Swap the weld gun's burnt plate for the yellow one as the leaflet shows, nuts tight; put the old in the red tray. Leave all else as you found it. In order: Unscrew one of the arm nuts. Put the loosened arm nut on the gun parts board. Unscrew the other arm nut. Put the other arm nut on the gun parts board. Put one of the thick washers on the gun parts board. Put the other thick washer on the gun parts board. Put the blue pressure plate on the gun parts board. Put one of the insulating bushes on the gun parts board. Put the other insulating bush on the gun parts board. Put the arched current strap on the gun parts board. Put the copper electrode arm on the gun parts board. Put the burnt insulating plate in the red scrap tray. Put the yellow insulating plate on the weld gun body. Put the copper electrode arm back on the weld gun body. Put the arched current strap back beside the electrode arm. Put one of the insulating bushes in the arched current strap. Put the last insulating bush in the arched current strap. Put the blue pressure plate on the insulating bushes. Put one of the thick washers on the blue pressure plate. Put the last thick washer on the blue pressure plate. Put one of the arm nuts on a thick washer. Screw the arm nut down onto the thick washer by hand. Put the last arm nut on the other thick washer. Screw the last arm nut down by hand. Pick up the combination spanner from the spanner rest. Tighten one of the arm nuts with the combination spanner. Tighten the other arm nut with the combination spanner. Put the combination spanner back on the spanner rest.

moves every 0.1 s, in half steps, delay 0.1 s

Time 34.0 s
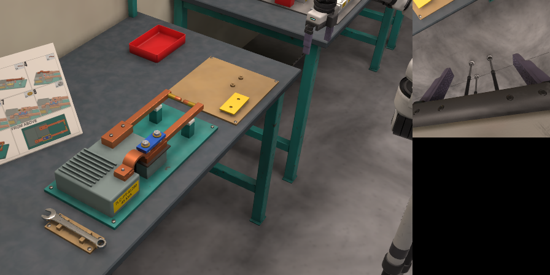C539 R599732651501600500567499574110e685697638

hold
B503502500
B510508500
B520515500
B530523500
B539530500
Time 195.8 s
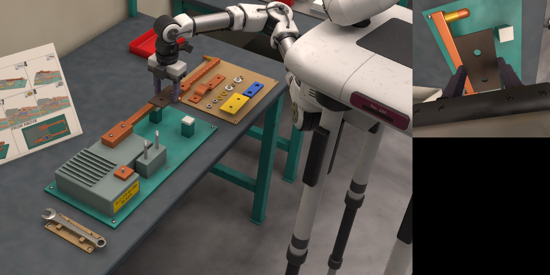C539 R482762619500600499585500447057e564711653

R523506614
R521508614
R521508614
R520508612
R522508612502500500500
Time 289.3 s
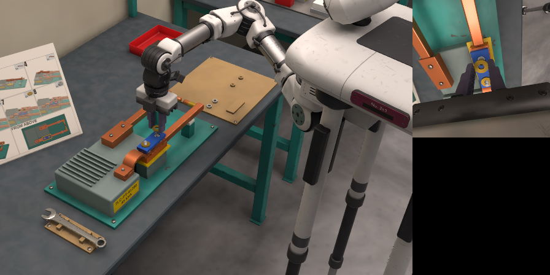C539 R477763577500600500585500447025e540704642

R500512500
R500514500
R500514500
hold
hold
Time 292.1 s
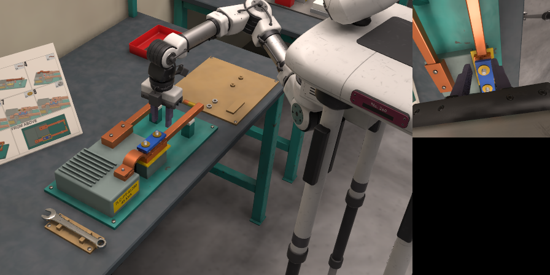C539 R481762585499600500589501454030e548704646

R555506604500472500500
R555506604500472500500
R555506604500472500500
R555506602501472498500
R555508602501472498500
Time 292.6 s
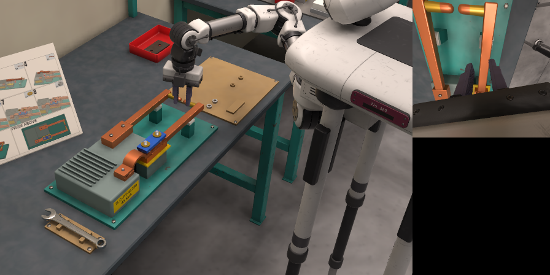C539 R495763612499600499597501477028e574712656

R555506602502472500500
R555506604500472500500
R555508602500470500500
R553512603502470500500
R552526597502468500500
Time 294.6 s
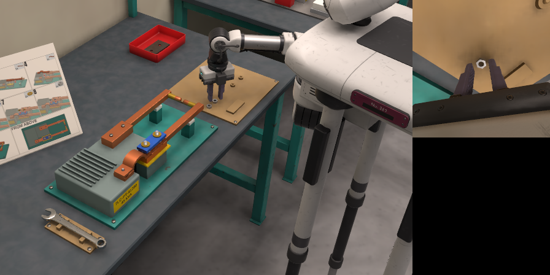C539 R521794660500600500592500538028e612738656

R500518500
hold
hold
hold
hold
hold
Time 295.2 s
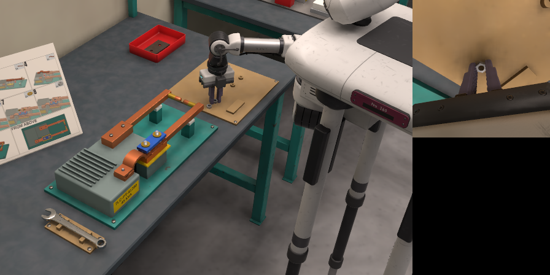C539 R521797660500600500592500538016e612740656

R500498500
R500492500
R500480500
R500464500500498500500
R500438500500484500500
R498414499498468500500
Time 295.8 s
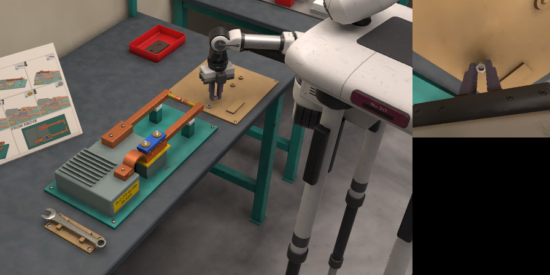C539 R521792660500600500592500540016e612738656

R496398493498456500500e490458502
R490392486500450500500e484434500
R479402464500446500500e473418498
R467418440500442500500
R456444420500442500500
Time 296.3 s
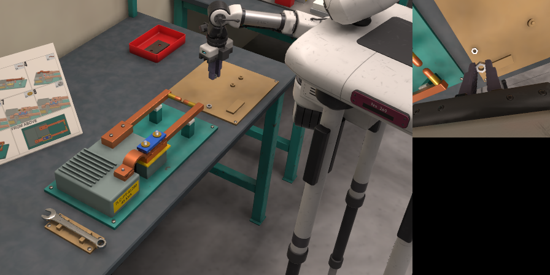C539 R519767655500600500567500574016e609723656

R449472407500446500500
R446492402500450498500
R445498400498454500500
R445500400498456500500
R445500400498456500500
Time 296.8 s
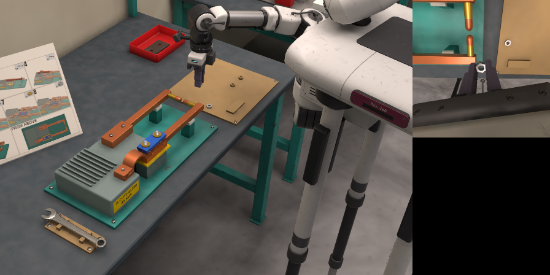C539 R505761631500600500527500596016e592718658

R445500398500454500500
R447500397500454500500
R447500399500454500500
R445500400498456500500
R445500400499456502500
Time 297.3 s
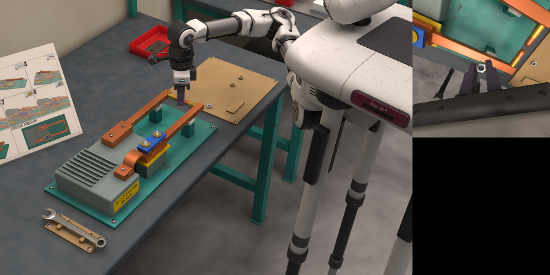C539 R491761605501600500487500599016e567716656

R445500400499454502500
R445500400500454502500
R445500400500456500500
R447500399500456500500
R449500405498458500500
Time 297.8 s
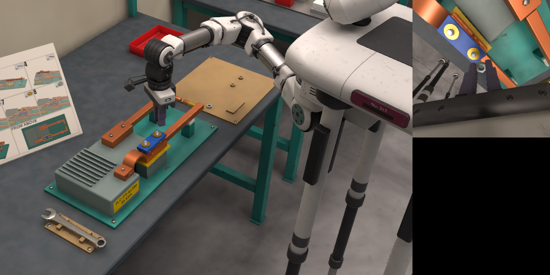C539 R477761579501600500449500586016e540716646

R460500425499466502500
R474500451499478502500
R488500476500488502500
R496500493500496500500
hold
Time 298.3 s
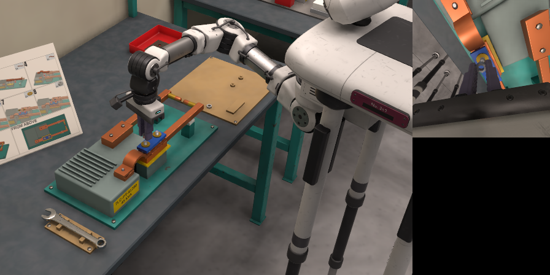C539 R470761565500600500431500572016e525716635

hold
R500506500500498500500
R499512502500496500500
R499518502500494500500
R499520502500494500500
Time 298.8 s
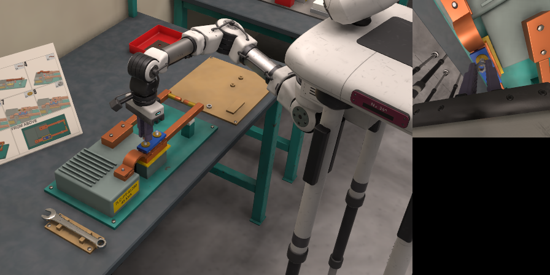C539 R469763565500600500429500571016e525717635

R500518502
R500516502
hold
R500504500
hold
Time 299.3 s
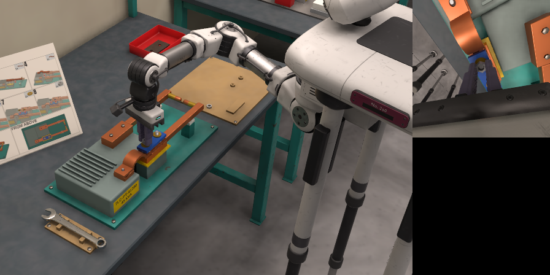C539 R469766566500600500428500569016e525719635

hold
R500500500500548500500
R500500500500596500500
R500500500500620500500
R500500500500622500500
R500500500500624500500e510464498
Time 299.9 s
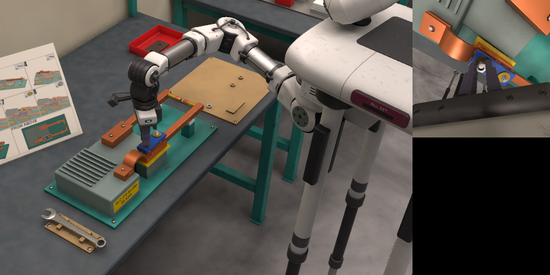C539 R469766566500600500484500599016e526716635

R500500500500622500500
R500500500500622498500
R500500500500622498500
R498500500500622500500
R500500500500622500500e504492499
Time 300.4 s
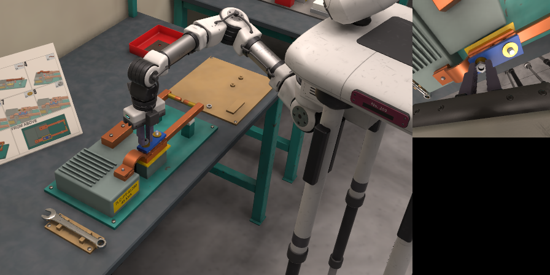C539 R469766566500600500580500560016e528707634

R500500500500624500500e502500501
R500500500500622500500e502498501
R500500500500622500500e499506502
R498500500500622498500
R500500500498622499500e502494500
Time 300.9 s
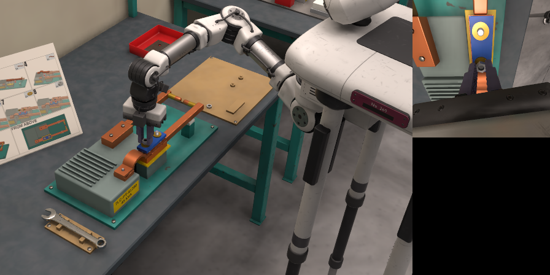C539 R469767566500600500590500456016e529706634

R500500500500622500500e502498501
R500500500500622500500
R500500500500622500500e498504500
R500500500500624500500e498504500
R500500500500624498500e500500500
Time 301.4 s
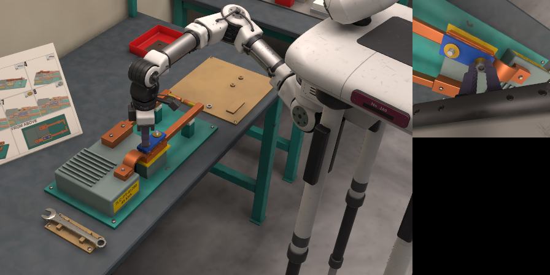C539 R469767566500600500503500400016e529705634

R500500500500622498500e500502500
R500500500500622500500
R500500500500622498500e498504500
R500500500500616498510e496508501
R500500500500574500508
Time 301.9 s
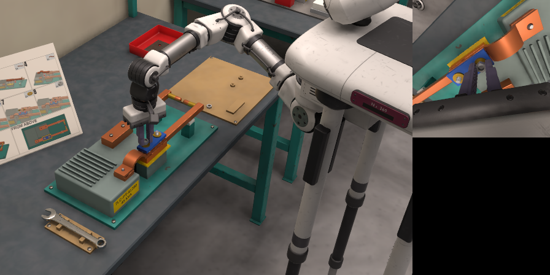C539 R469767566500600500413500451016e529705633

R500500500500530500500
hold
hold
hold
R500498500500492500500
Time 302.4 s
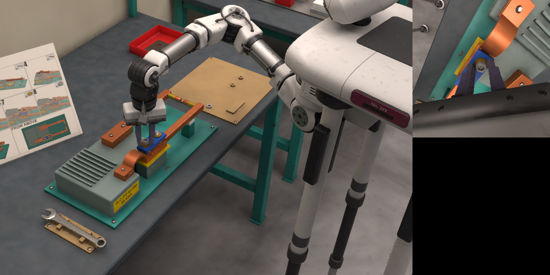C539 R469767566500600500404500472024e529705634

R500500500500452500500
R500500500500406500500
R500500500500382500500
R500500500500378502500
R500500500500378502500
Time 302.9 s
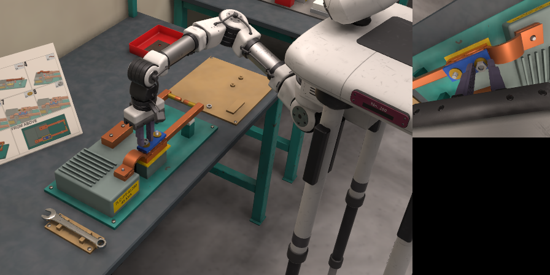C539 R469766566501600500441500420024e528709634

R500500500500378500500e490534502
R500500500500378500500
R500502500500378500500
R500500500500378502500
R500500500500376500500
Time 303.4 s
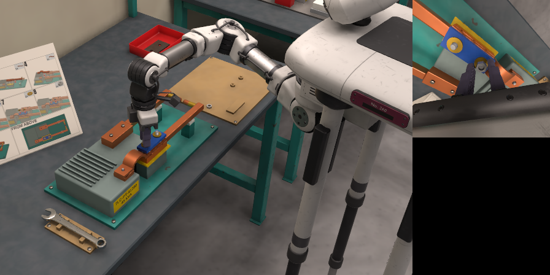C539 R469767566500600500544500410024e526717635

R500500500500376500500
R500500500500378500500
R500500500500378500500
R500500500500378500500e502494501
R500500500500378500500
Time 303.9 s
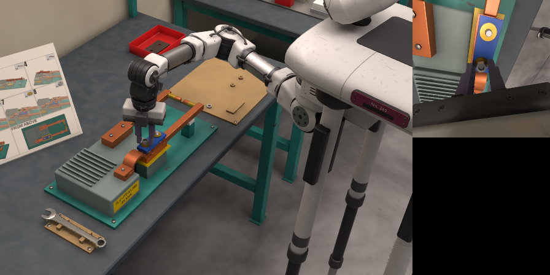C539 R469766566500600500600500498024e525722635

R500500500500378500500
R500500500498378500500
R500500500498378500500e504488501
R500500500500378502500
R500498500500376502500
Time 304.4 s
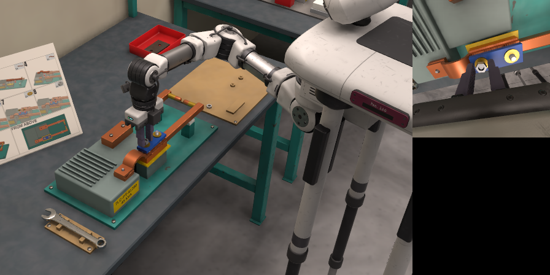C539 R469766566500600500549500587024e525722635

R500500500500376500500
R500500500500378500500
R500500500500378500500
R500500500500386500476
R500500500500426500500
